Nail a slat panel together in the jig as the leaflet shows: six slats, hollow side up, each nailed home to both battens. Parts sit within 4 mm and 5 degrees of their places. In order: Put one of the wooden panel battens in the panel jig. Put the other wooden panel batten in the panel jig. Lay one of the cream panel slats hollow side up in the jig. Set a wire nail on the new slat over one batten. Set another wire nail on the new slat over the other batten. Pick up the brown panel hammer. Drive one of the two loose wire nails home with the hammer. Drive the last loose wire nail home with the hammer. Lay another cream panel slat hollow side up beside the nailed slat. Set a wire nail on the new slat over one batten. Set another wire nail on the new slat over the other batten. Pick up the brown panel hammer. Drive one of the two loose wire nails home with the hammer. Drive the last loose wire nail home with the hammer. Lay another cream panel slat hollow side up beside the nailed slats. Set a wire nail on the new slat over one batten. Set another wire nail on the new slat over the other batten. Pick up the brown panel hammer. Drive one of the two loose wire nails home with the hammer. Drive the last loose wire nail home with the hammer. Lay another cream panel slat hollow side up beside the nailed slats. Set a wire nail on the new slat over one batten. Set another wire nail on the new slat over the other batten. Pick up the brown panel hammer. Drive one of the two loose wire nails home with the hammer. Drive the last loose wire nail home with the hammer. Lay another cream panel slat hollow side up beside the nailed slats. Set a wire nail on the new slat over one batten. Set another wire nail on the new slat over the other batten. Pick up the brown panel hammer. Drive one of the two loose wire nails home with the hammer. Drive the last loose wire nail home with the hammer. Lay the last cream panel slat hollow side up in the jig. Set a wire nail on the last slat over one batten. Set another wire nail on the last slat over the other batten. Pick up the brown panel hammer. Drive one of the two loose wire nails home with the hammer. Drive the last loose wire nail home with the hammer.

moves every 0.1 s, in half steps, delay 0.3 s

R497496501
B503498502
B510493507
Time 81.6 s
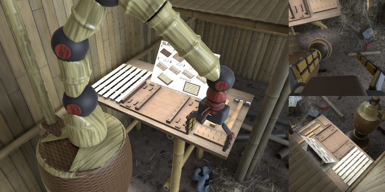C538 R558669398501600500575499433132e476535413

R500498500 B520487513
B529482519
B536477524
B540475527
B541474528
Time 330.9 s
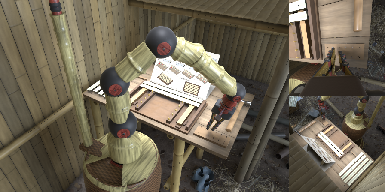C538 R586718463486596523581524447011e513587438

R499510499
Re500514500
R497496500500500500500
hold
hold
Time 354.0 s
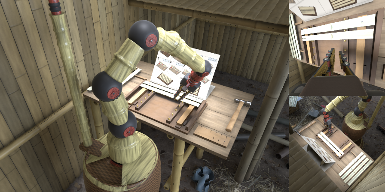C538 R551708514469590532575543451015e498586449

R574506410494500489500
R574504410494500489500
R574506410492500491500
R575506412492500491500
R575506412494500489500
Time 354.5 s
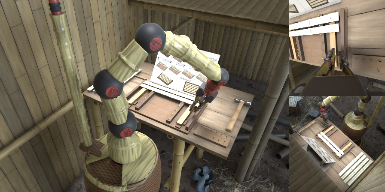C538 R570710491477593528578535449011e504586444

R570508412494500489500
R558514416492500491500
R531530429
R502544443497500495500
R486544464
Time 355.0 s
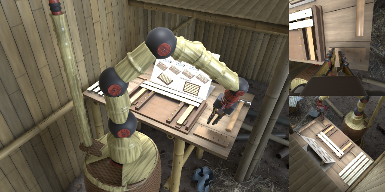C538 R589713468484596524580527447011e513589439

R487534478
R492526491
R496522496
Re504516501
hold
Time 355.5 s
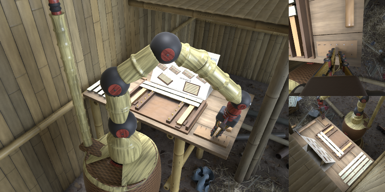C538 R590723457486596522581524447011e517591436

R497496500
hold
hold
hold
hold
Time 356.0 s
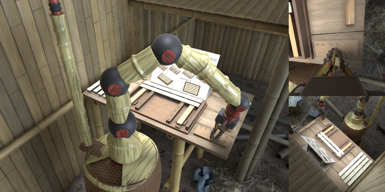C538 R590725457486597522581524447011e518593436

hold
hold
R496496502
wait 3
R494498500
R493498502
hold
hold
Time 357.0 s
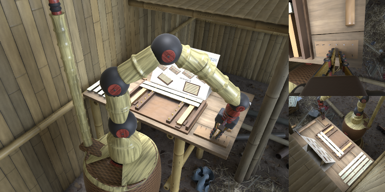C538 R590725457486597522581524447011e518593436

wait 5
R499496499
R499496499500500500489
hold
R499496499
hold
hold
hold
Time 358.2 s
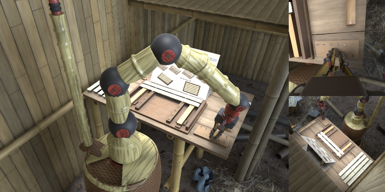C538 R590725457486597522581524447011e517593436

hold
hold
hold
hold
hold
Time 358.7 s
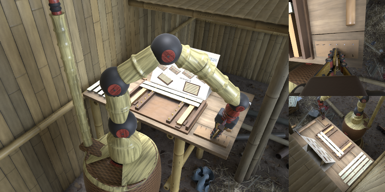C538 R590725457486597522581524447003e517593436

hold
R497486500
R497476500
R499460499
R497450503
R493434520
R486428543499500499500
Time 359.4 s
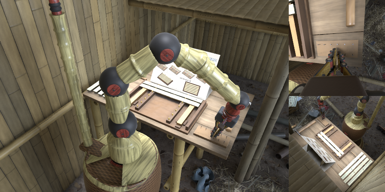C538 R590722457486597522581523446002e516592436

R478450574497498497500
R472480598497498497500
R471498611498500496500
R471498611500500494500
R468498608500500494500
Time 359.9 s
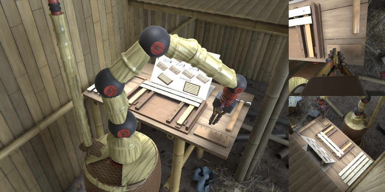C538 R587708466488597520582522446002e507587438

R470498610500500494500
R470498610498500496500
R470498610498500496500
R471498605498500496500
R476500594500502494500
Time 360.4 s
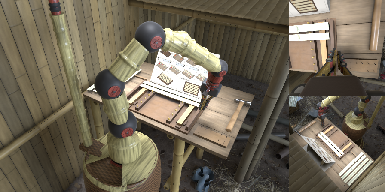C538 R579709498493598517583516446002e504586447

R484510563
R491522532
R498516509
R500504500
hold
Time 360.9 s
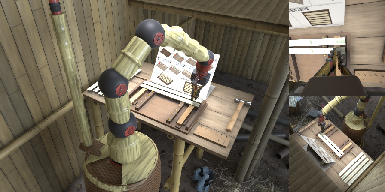C538 R573710521496599514583511445002e504587456

R499498499
hold
hold
hold
hold
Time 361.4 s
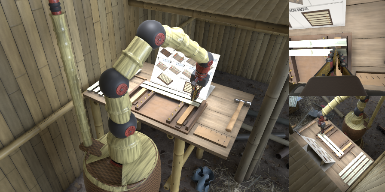C538 R573712522496599516583512445002e505588457

hold
hold
R500498497
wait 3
R500500500503500505500
R501504501505500510500
R501508501505500510500
R500508500505500507500
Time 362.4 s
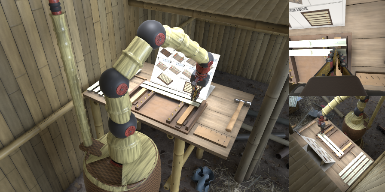C538 R574712521496599515583512445002e505588457

R499506499
R497506497
Re504514504
hold
hold
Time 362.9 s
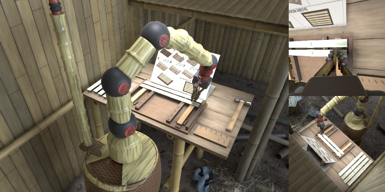C538 R574714522489598519582519446002e509590458

R497506497
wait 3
R496508499503500505500
R496510499505500510500
R497512497508500512500
R497512497508500509500
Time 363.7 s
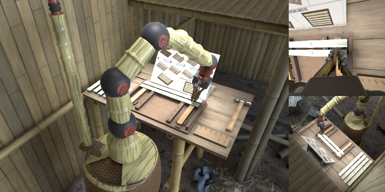C538 R574714522490598519582519446002e509591458

R496512499506500505500
hold
hold
hold
hold
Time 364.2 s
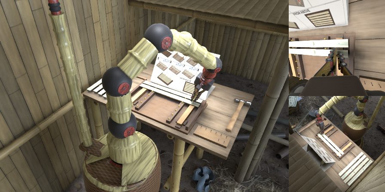C538 R574715522482595524580528447002e512592458

hold
hold
R497512497502500504500
R498514496505500510500
R498516496509500514500
R497518495509500514500
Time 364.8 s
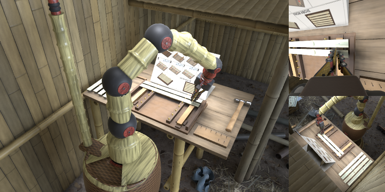C538 R574715522482595525580529447002e512592458

R496518496508500512500
R494520498506500511500
hold
hold
hold
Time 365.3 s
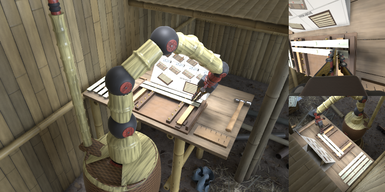C538 R575715522472591531576541450002e518594458

hold
hold
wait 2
R493520499503500505500
R494520498506500511500
R493522496508500515500
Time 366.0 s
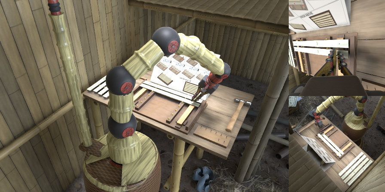C538 R575715521470589533575544451002e519595458

R491524498508500515500
R490524499508500512500
R490524499506500511500
hold
R487524499500500503500
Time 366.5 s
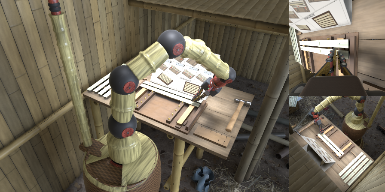C538 R576715521460583539570555454003e524598458

R486522501
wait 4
R486526501
R485530502
hold
hold
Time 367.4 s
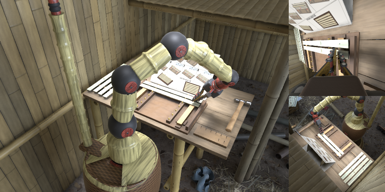C538 R576716521457581541568559456003e527600457

hold
hold
R484530500
hold
hold
R484532500
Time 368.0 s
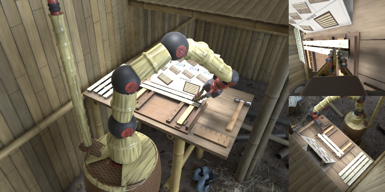C538 R576716521457580541568559456003e528600458

R483534501
R484534500
hold
hold
hold
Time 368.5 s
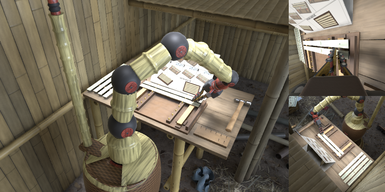C538 R576716521457580541568559456003e528600458

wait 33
R486526501
R489520501
R489516501500500500500
R490510499
R492506501
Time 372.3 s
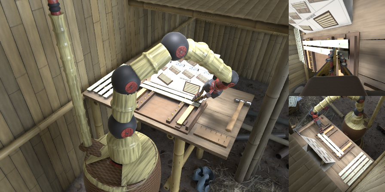C538 R576716521457580541568559456003e528600458

R492502501
hold
R493502499
hold
hold
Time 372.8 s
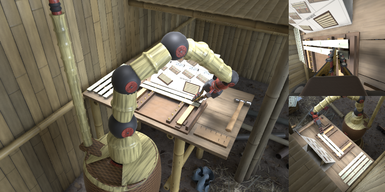C538 R576716521457580541568559456003e527600457

R494500500
R494500500500500500514
R494500500500500500506
hold
hold
hold
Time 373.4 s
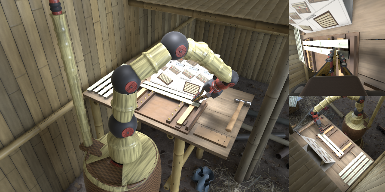C538 R576716521457581541568559456003e527600457

hold
hold
hold
R502484494
R506470490
R513450485
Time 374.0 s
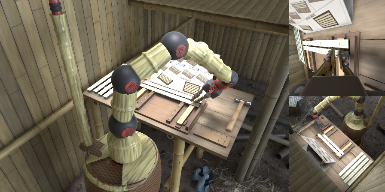C538 R575717521457580541568559456012e527600457

R515442484499500499530
R522452482491498489500
R524472481480498480500
R527488481474498475500
R530494478474500472500
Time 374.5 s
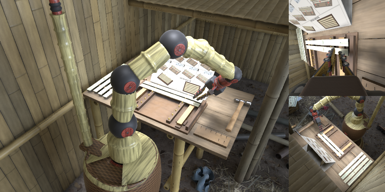C538 R578710519457581541568559455012e525597455

R530498478473500471500
R533498478473498471500
R536500484473498471500
R542502486473500471500
R553502494476500476500
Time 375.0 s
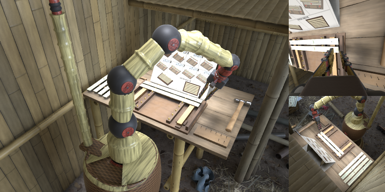C538 R586705513476594523578532446027e518592455

R569504500482498481500
R590510510489498488500
R603512519
R608514526
R608514529
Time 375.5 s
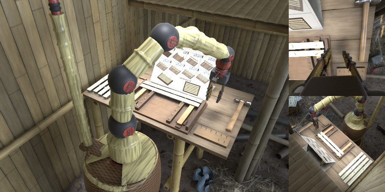C538 R597705510497600503582505444042e519593460

R605514532
R605514532
R598518531
R587522531
R558526528
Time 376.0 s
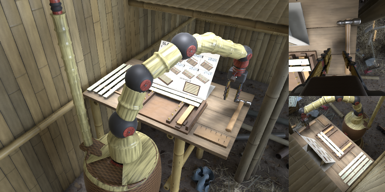C538 R628709518499600500583500444042e540607470

R531528522
R509516511
hold
R497496500
hold
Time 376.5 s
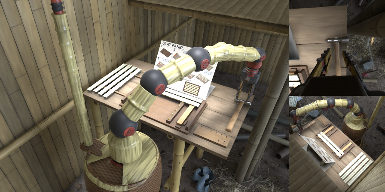C538 R647715524499600499583500444042e556626477

hold
R497496500
hold
hold
hold
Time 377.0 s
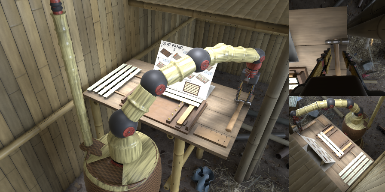C538 R648717525500600500583500444042e556626477

hold
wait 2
R499512499
R501530499
R500544497
R499544499
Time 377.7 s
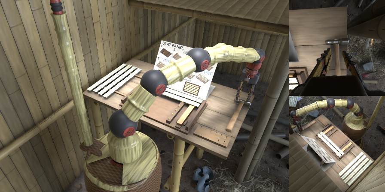C538 R648717526500600500583500444042e556626477

R496538499
R497530500
R499514499
hold
hold
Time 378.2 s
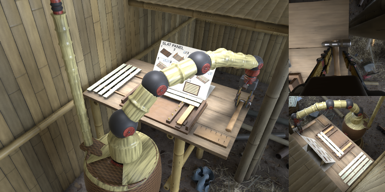C538 R648729525500600500583500444042e558631478

R496496499500500500460
R496496499500500500460
R497496500500500500460
hold
hold
R497496500500500500461
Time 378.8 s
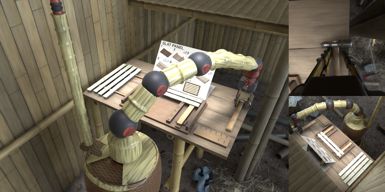C538 R648730525500600500583500444042e558632478

hold
hold
hold
hold
hold
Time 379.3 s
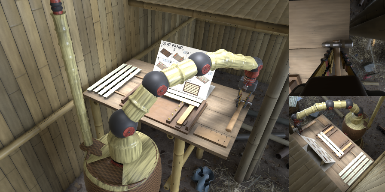C538 R648730526500600500583500444024e559632478

R497496497
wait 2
R497474497
R494450498
R487420494504502501500
R472406486509504508500
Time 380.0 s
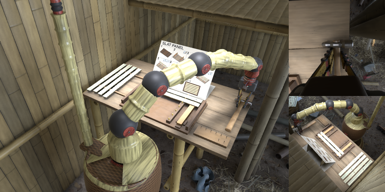C538 R649730525500600500583500444024e558632478

R456418477514506518500
R443438471520510526500
R434454466522510530500
R433452465525510530500
R431450466525510530500
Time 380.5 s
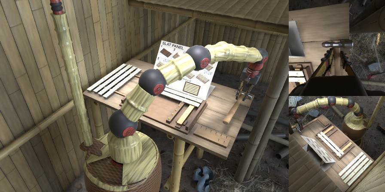C538 R642713522492599508580511442024e555622473

R430452465523510531500
R430454468523510531500
R430456473525510530500
R429460480526510528500
R433464486528512525500
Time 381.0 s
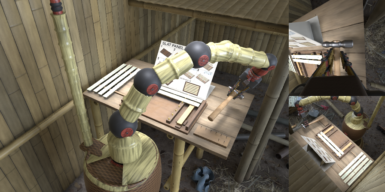C538 R625702513469590530567543440024e550611460

R440470490530514521500
R444472494529516518500
R446474498531516516500
R446476501531516516500
R445478502532516515500
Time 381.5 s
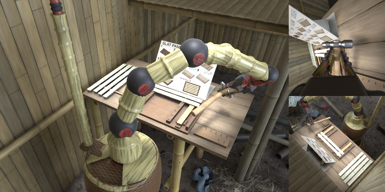C538 R608694509457571555549570448024e544604450

R444478504534516516500
R442478505534516516500
R442478505531516516500
R442478505531516516500
R444478504532516515500
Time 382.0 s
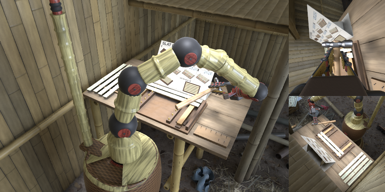C538 R594689510459546579532588465024e536599443

R444480504532514515500
R445480505532514515500
R445478505532516515500
R444478504532516515500
R444480504532514515500
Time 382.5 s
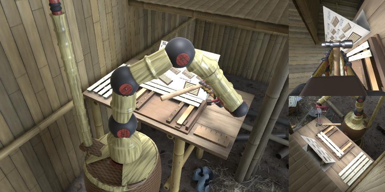C538 R581685511467519593517598486024e530598439

R448480502529514515500
R459484501523510513500
R470488500517506507500
R483492501
R494494500
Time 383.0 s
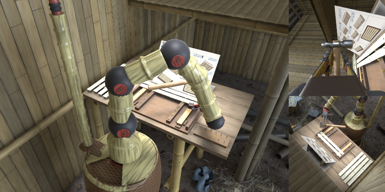C538 R567681513481488598503599512024e526599439

R497496500500500500500
hold
hold
hold
hold
